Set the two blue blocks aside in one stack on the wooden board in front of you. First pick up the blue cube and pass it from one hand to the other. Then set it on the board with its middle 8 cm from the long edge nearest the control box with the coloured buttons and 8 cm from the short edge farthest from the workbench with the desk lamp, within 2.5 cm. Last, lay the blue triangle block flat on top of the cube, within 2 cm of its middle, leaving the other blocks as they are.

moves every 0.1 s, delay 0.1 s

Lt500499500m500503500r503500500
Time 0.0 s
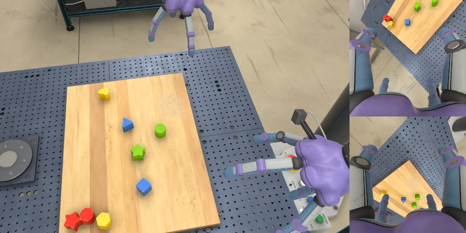C554 R506669468500600500528500404195t500390679i609500679m500609679r391500679 L550652317438578508502492600195t500610679i610500679m500390679r390500679

Lt500496501m500508502r508500502
Lt500477507m500515504r515500504
Lt500477507m500515504r515500504
Lt500476505m500515503r515500503
Lt500478503m500516503r516500503
Lt500482502m500516502r516500502
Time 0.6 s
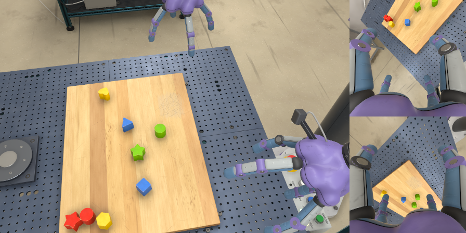C554 R506669468500600500528500404195t500390679i609500679m500609679r391500679 L549652317438578508502492600158t500585686i610500679m500408683r408500683

Lt500486500m500516501r516500501
Lt500491499m500516501r516500501
Lt500494499m500515500r515500500
Lt500494498m500515499r515500499
Lt500493498m500514499r515500499
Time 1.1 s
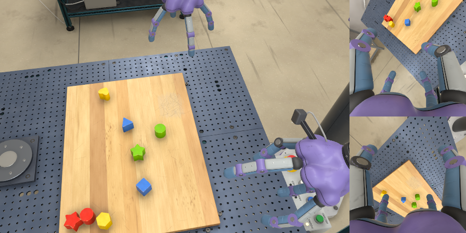C554 R506669468500600500528500404195t500390679i609500679m500609679r391500679 L549652317438578508502492600112t500563687i610500679m500431685r431500685

Lt500492497m500512498r515500498
Lt500491496m500509498r515500497
Rt500498498i499500499m500499499 Lt500491496m500506498r515500497
Rt500516505i485500505m500485505 Lt500492496m500505498r515500496
Rt500523507i485500504m500485504 Lm500505497r514500495
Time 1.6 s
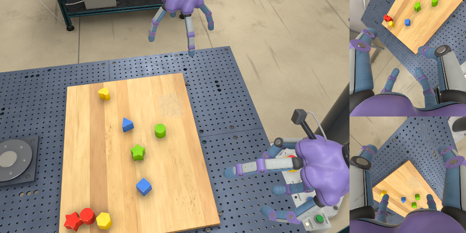C554 R506669468500600500528500404195t500390679i609500679m500609679r391500679 L549652317438578508502492600081t500550682i610500679m500449683r454500682

Rt500524507i485500504m500485504 Lr514500495
Rt500524504i484500503m500484503 Lm500504498r514500494
Rt500521503i484500503m500484503 Lm500502499r513500494
Rt500516501i484500502m500484502 Lr513500493
Rt500511500i484500501m500484501 Lr513500493
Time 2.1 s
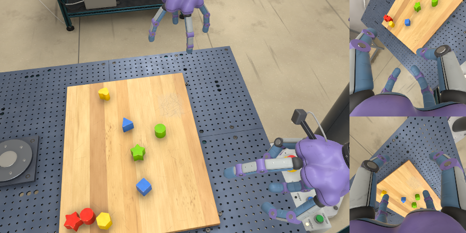C554 R506669468500600500528500404140t500426687i585500685m500585685r391500679 L549652317438578508502492600071t500545679i610500679m500455679r476500674

Rt500507499i484500501m500484501 Lr512500492
Rt500506499i484500500m500484500 Lr512500492
Rt500506498i485500499m500486499 Lr511500492
Rt500507498i485500499m500490499 Lr511500491
Rt500508497i485500498m500493498 Lr510500491
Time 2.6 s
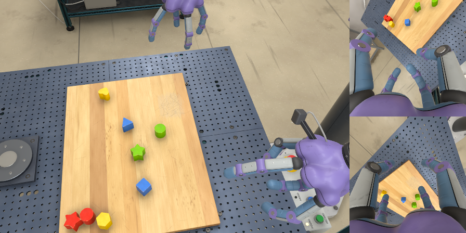C554 R506669468500600500528500404102t500440686i561500686m500562686r391500679 L549652317438578508502492600070t500545679i610500679m500455679r494500663

Rt500508496i485500497m500494498 Lr510500490
R498502499499499500500t500508496i485500497m500495498 L496499499r509500490
R495504498497498500500t500508496i485500496m500495498 L490498498499501500500r509500490
R490509495494495501500i486500495m500495498 L479496496498502500500r508500489
R485514493490491502500i486500495m500495498 L467493495496503500500r508500489
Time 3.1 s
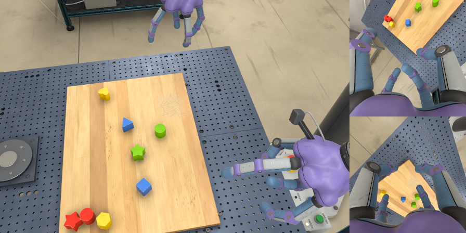C554 R505670467500600498529498404080t500452681i539500682m500552683r391500679 L548652317438578508503492600070t500545679i610500679m500455679r509500648

R482517491487489503500i486500495m500496498 L461491494495503500500r507500489
R480519491485489504500i487500494m500496498 L462491495495503500500r507500489
R481520491484489505500i487500493m500497498 L470493496496503501500r506500489
R482520491484489505500i487500493 L480495497r506500488
R483519492484490506500i488500492 L490497498r505500488
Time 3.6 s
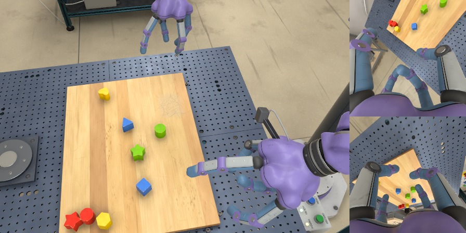C554 R496679462498597476547479414070t500455679i518500673m500545680r391500679 L530648314439579506509499600070t500545679i610500679m500455679r520500631

R485517493484491507500i488500492 L497499499499500501500r505500488
R487516494484491509500i488500492 Lr503500490
R489516494484492509500i489500491
R491516494484493510500i489500491
R494517495485493511500i490500490
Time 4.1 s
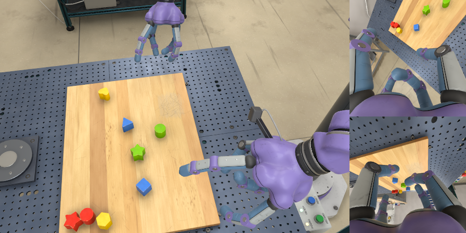C554 R489687457494586449564464432069t500455679i500500661m500545679r391500679 L527648313439579506509500600070t500545679i610500679m500455679r526500615

R497518496485494512500i490500490
R499519495485496513500i491500490
R501517494487498513500i491500489
R502515493489500512500i492500489
R502512492490501512500i492500489
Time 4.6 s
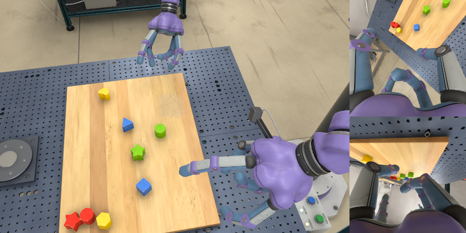C554 R487695455485569429577463448069t500455679i487500648m500545679r391500679 L527648313439579506509500600070t500545679i610500679m500455679r526500614

R502508492492502511500i493500489
R502506492495503509500i493500488
R502505493496504508500i495500489
R502503492496505508500i497500491
R501502488496507509500i498500493
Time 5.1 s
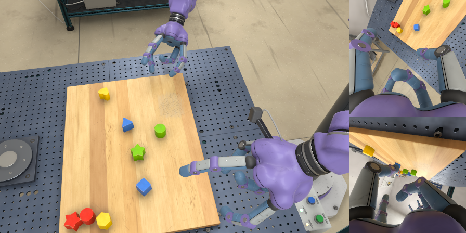C554 R488700450470553421582472450069t500455679i474500629m500545679r391500679 L527648313439579506509500600070t500545679i610500679m500455679r526500614

R501501482496511511500i499500494
R502499479498514511500i500500495
R505499478501515508500i501500495
R509498479504514505500i501500496
R512498480506513502500i501500496
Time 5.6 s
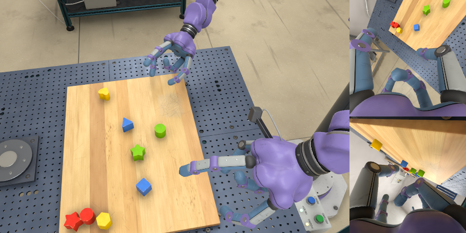C554 R489700441447544427575483436069t500455679i473500619m500545679r391500679 L527648313439579506509500600070t500545679i610500679m500455679r526500614

R515499479508511499500i501500496
R516498479509508497500
R514498478509505495500
R512498476509503495500
R506497472508501495500
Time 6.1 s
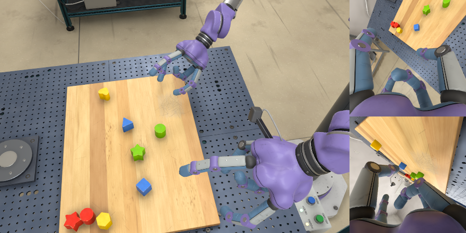C554 R495699433437552443563492423069t500455679i474500614m500545679r391500679 L527648313439579506509500600070t500545679i610500679m500455679r526500614

R499497468506499496500
R494498465504499496500
R490498461503498497500
R488498455502497497500
R488498450502497498500
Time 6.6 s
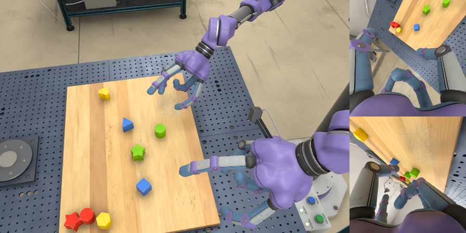C554 R495698414442564449563495423069t500455679i474500613m500545679r391500679 L527648313439579505509500600070t500545679i610500679m500455679r526500614

R488498447502497498500
R489498446502497498500
R489498446502498499500
R489498446503498500500
R489499447504498500500
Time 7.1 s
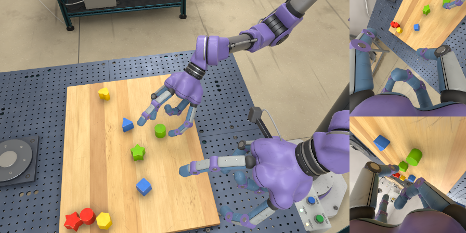C554 R490697386449568447568495427069t500455679i474500613m500545679r391500679 L527648313439579505509500600070t500545679i610500679m500455679r526500614

R488502447505499499500
R488505448505499499500
R488507452504499500500
R489509459502499500500
R491508471501499500500
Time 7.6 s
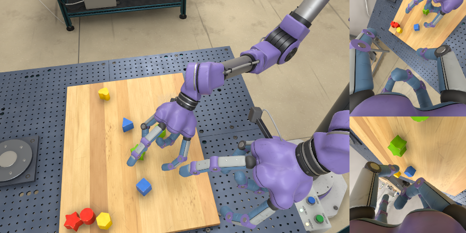C554 R485699357452573451572499430069t500455679i474500613m500545679r391500679 L527648313439579505509500600070t500545679i610500679m500455679r526500614

R493507484
R495505494
R498504498
R499501500500500500500
R499500501
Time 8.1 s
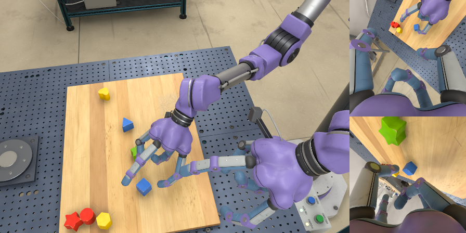C554 R482702348453573451572500431069t500455679i474500613m500545679r391500679 L527648313439579506509500600070t500545679i610500679m500455679r526500614

hold
hold
hold
R498505498
R495510496
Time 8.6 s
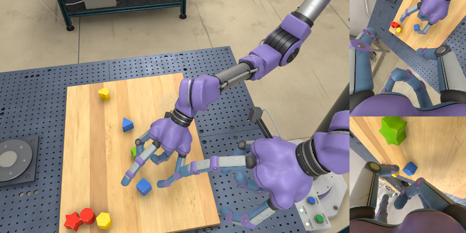C554 R482702348453574451573500431069t500455679i474500613m500545679r391500679 L527648313439579506509500600070t500545679i610500679m500455679r526500614

R493516493
R491519492
R492519492499500501500
R493515493
R496511495
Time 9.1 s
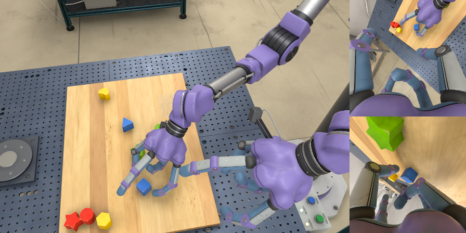C554 R478710344453573450573500431069t500455679i474500613m500545679r391500679 L527648313439579505509500600070t500545679i610500679m500455679r526500614

R497506497500500500500
hold
R500501500
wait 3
Rt500508503m500494501
hold
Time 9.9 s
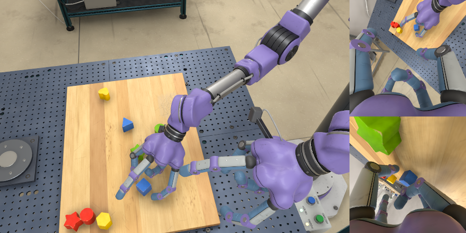C554 R477713343453573450573500431069t500455679i474500613m500545679r391500679 L527648313439579506509500600070t500545679i610500679m500455679r526500614

Rt500509502m500494501
Rt500515498m500494501
Rt500514497m500494501
Rm500494501
Rm500492500
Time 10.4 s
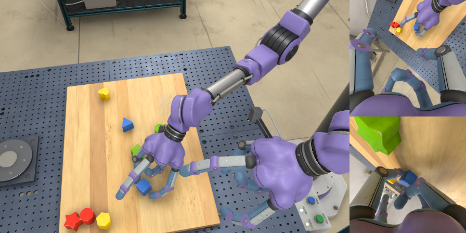C554 R477713343453573450573500431043t500474680i474500613m500536681r391500679 L527648313439579506509500600070t500545679i610500679m500455679r526500614

Rm500491499
Rm500490498
Rm500493498
Rt500502499m500490496
Rt500503498m500487494
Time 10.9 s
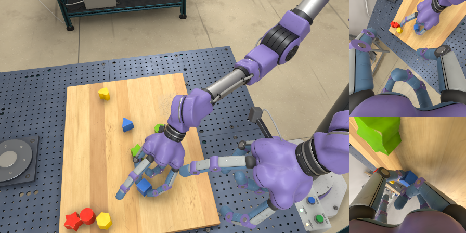C554 R477713343453573450573500431031t500476680i474500613m500527681r391500679 L527648313439579506509500600070t500545679i610500679m500455679r526500614

Rt500505498m500486494
R502500499t500507497m500486493
R505500498t500510496
R514500493500498500500t500513494
R526500488500495500500
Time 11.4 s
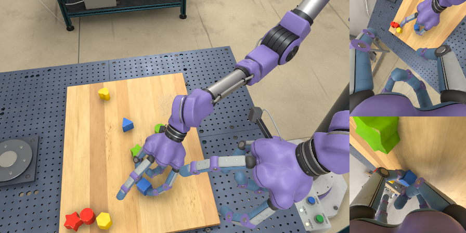C554 R478713342453573450573500431028t500475680i474500613m500523679r391500679 L527648313439579506509500600070t500545679i610500679m500455679r526500614

R536500483501491500500
R541500480501487499500
R542500479500484499500
R542500479500482499500
R541500480500482500500
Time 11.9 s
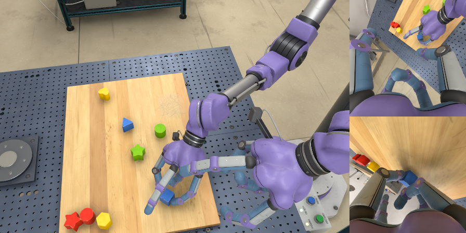C554 R497713334463574443584500446028t500477679i474500613m500525680r391500679 L527648313439579506509500600070t500545679i610500679m500455679r526500614

R541500480499484500500
R537501483499487500500
R530500485499492499500
R521500489499496499500
R514500493
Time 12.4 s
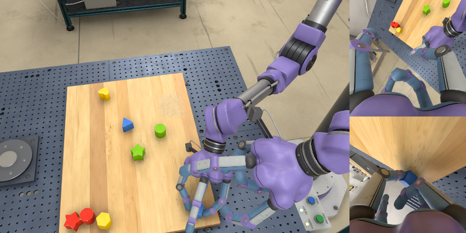C554 R517713325478573436595500468028t500477679i474500613m500525680r391500679 L527648313439579506509500600070t500545679i610500679m500455679r526500614

R507500497500499500500
hold
hold
hold
Rt500491499m500506500
Rt500492498
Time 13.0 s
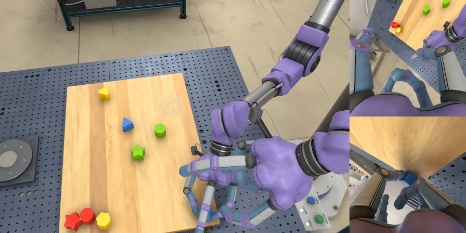C554 R521713323479573435595500470028t500477679i474500613m500525680r391500679 L527648313439579506509500600070t500545679i610500679m500455679r526500614

Rt500492498m500506500
Rt500491498m500506499
Rt500486501m500506499
Rt500487502m500506499
Rt500492502m500508500
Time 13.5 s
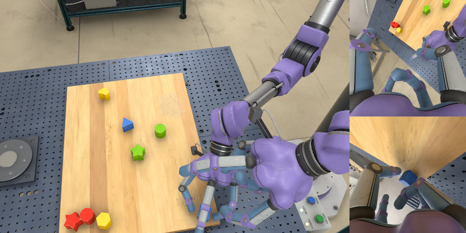C554 R521713323479573435595500470054t500460677i474500613m500534678r391500679 L527648313439579506509500600070t500545679i610500679m500455679r526500614

Rt500498501m500508500
Rm500508501
hold
hold
R502495502 L501501498
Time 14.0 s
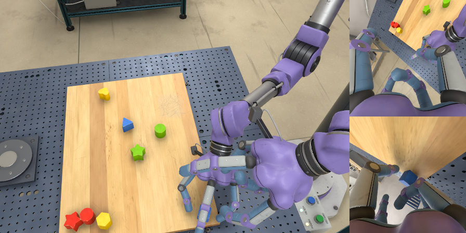C554 R521713323479573435595500470069t500455679i474500613m500544679r391500679 L527648313439579506509500600070t500545679i610500679m500455679r526500614

R503489506499500499500m500501500 L502502496500501500500
R506477514498501495500 L503504493501502501500
R507468522496502490500 L504507492501503502500
R505463526494503486500 L503514492499503501500
R502463527494504483500 L500520494498504500500
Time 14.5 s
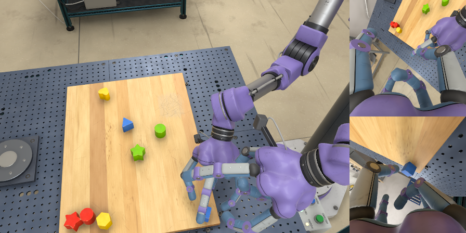C554 R524702330484572432594490467070t500455679i474500613m500545679r391500679 L529650310438578508512500599070t500545679i610500679m500455679r526500614

R498465527494504482500 L497525500497504499500
R495466526494504481500 L495526504496503498500
R492468526494504481500 L494527509495502497500
R489468526495504481500 L494526510496502497500
R488469527496504481500 L496527510497502498500
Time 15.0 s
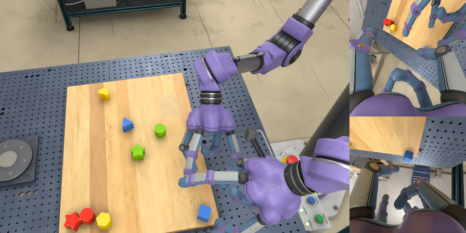C554 R522684343500567426582458462070t500456679i474500613m500545679r391500679 L527663311441580506518505598070t500545679i610500679m500455679r526500614

R486468527496504481500 L497526510498502499500
R485469527496504480500 L499527510499502499500
R484469527496504480500 L500527509500502500500
R483469527497503481500 L503528508501503501500
R482469527498503481500 L505528506502504502500
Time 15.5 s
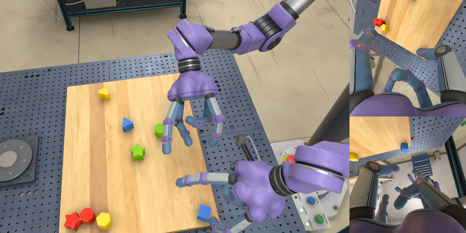C554 R516667357515559421559430459070t500455679i474500613m500545679r391500679 L526678317442581507522507597070t500545679i610500679m500455679r526500614

R481469527498503480500 L506528504503504503500
R481469527498503480500 L507528502504503503500
R481469528499503481500 L507527500505503504500
R481470528500503481500 L506526500505503504500
R482470528501502481500 L504523500504503504500
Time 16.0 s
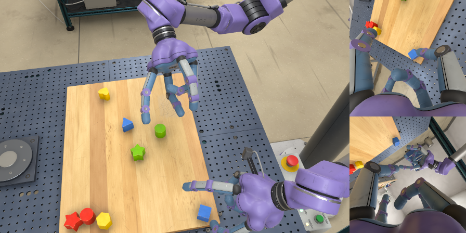C554 R506650371530550418528414458070t500455679i474500613m500545679r391500679 L529692318439577516528502596070t500545679i610500679m500455679r526500614

R482471528501502481500 L502520500503502503500
R485473525501502483500 L499515500502501502500
R488478521501501485500 L498512501501501501500
R492484515501500490500 L498507501
R495490509500500494500 L499505500
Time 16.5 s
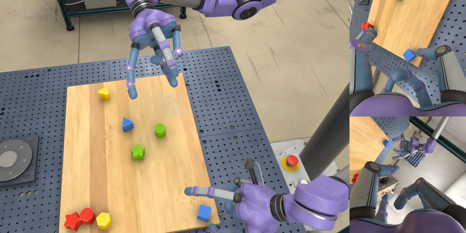C554 R498636384541541418499411455070t500456679i474500613m500545679r391500679 L529701319436574521531500595070t500545679i610500679m500455679r526500614

R498496504500500497500
L499500500
R500500500
hold
hold
L497505502
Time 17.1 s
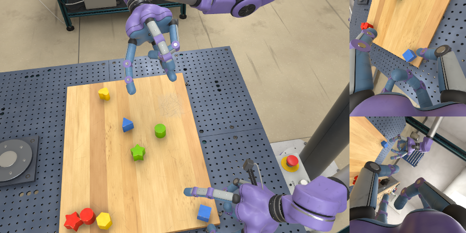C554 R497634386542539418496411455070t500455679i474500613m500545679r391500679 L529702319436574521531500595070t500545679i610500679m500455679r526500614

L494510503
L491515505500499500500
L489519505500498500500
L489519504
L490515503500499501500
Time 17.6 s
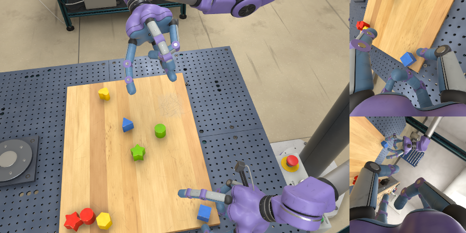C554 R497634386542539418496411455070t500455679i474500613m500545679r391500679 L524709321436574521530499595070t500545679i610500679m500455679r526500614

L494511502
L496506502
L498503501
hold
hold
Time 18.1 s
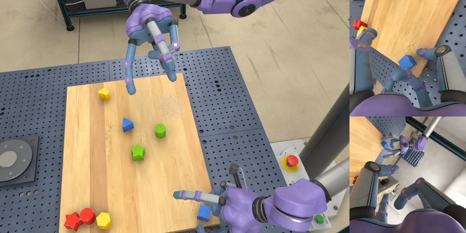C554 R497635386542539418496411455070t500455679i474500613m500545679r391500679 L522713322435574520530500596070t500545679i610500679m500455679r526500614

Lt500488500m500507501
Lt500492503m500506501
Lt500492502m500506501
Lt500489500m500506501
Lt500486497m500506501
Lt500489498m500506501
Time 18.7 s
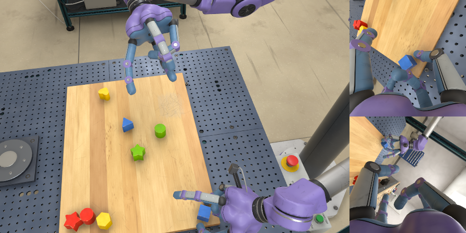C554 R497635386542539418496411455070t500455679i474500613m500545679r391500679 L522713322435574520529500596052t500533681i610500679m500462681r526500614

Lm500508500
Lm500509499
Lm500510498
Lm500507498
Lt500499499m500511495
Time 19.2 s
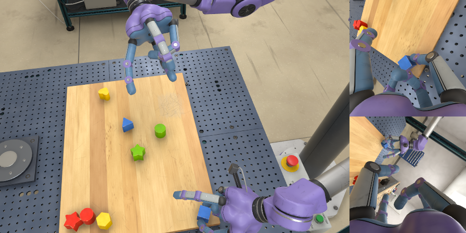C554 R497635386542539418496411455070t500455679i474500613m500545679r391500679 L522713322435574520529500596031t500523679i610500679m500472681r526500614

Lt500497498m500513494
Lt500496497m500514493
L500497500t500493496m500513493
R500501500 L500493500499501500500t500490496m500513493
L498484502496506502500t500487495m500512494
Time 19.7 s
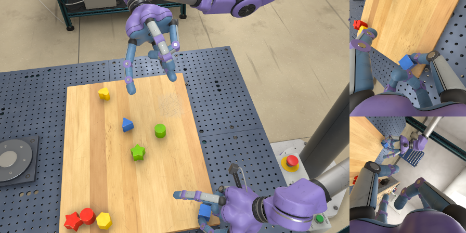C554 R497635386542539418496411455070t500455679i474500613m500545679r391500679 L522712322435574520529500596029t500525679i610500679m500477679r526500614

R500502499 L496474505492514505500
R500503499 L495467507489520508500
R501504499 L495468509487524509500
R501505498 L495471510485525510500
R501505497 L495473511485525511500
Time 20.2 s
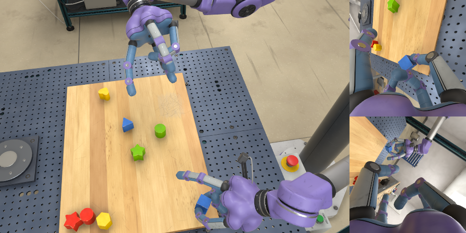C554 R498636386542539418496411455070t500455679i474500613m500545679r391500679 L520699325434571526553518583028t500523679i610500679m500475680r526500614

R502504496500501500500 L496476512485525511500
R503504495 L496476511484525512500
R503503493 L497476512484524513500
R504502491 L497478512484523513500
R505501490 L497479512484523513500
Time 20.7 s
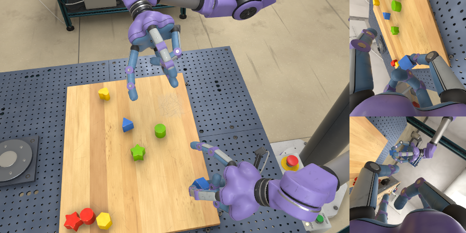C554 R499638383542539418496411455070t500455679i474500613m500545679r391500679 L518685331434566535574552542028t500523679i610500679m500475680r526500614

R505502491 L497478512484523513500
R505502490 L498478513484523514500
R505502490 L497478514484522515500
R505502490 L498479513484522515500
R504503492500499500500 L498479513484522516500
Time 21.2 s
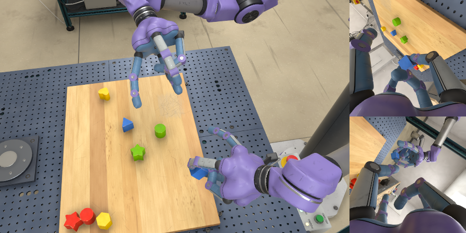C554 R501639378542539418496411455070t500455679i474500613m500545679r391500679 L516674338434562543565575492028t500523679i610500679m500475680r526500614

R504503492 L498480513484521516500
R504502492 L498480513484521517500
R504502493 L498479513484521517500
R503503494 L499480513484520517500
R502503495 L499481514485520518500
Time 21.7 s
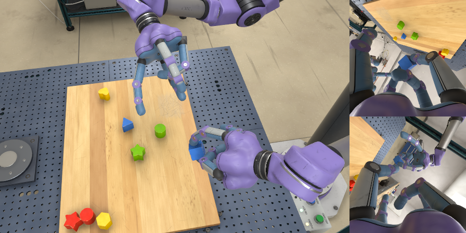C554 R504640374543539418496411455070t500455679i474500613m500545679r391500679 L515663345435557550529580447028t500523679i610500679m500475680r526500614

R502502496 L499482514485520519500
R502502496 L499482512485519519500
R502502496 L499482513485519520500
R502501497 L499483512486518519500
R501501498 L499486510488516517500
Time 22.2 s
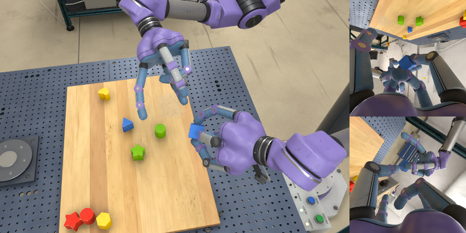C554 R505642371543539418496411455070t500455679i474500613m500545679r391500679 L514653353436551558480562424028t500523679i610500679m500475680r526500614

R501501499 L499489507491512514500
L499493505494508509500
R500500499 L499496503497504505500
hold
hold
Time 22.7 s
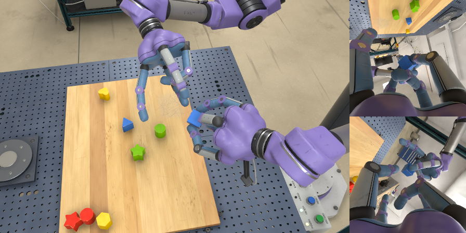C554 R505642371543539418496411455070t500455679i474500613m500545679r391500679 L514647356437547562454542422028t500523679i610500679m500475680r526500614

L501500500500500500500
hold
hold
R503502496
R506504490
